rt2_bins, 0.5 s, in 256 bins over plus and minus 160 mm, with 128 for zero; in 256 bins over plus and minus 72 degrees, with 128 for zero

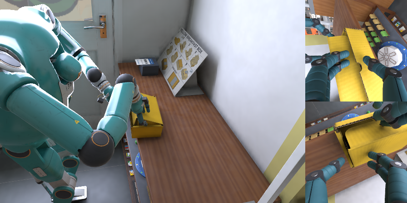R 451 -74 875, 38 23 -90, 13 95 29, 50, tips 0 -34 146, 12 34 147, -12 33 147. L 377 7 835, 63 -57 -53, -39 35 -85, 29, tips 0 24 145, 12 -23 146, -12 -22 146. Base. Camera 321 -808 1533, 17 78 -61, 99 -15 8

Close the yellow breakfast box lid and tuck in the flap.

0 124 129 117 105 128 129 156 128 128 128 128 128 128 128 128 128 116 128 126 128 128 128 191 128 128 128 128 128 128 128 129 128 128 128 128
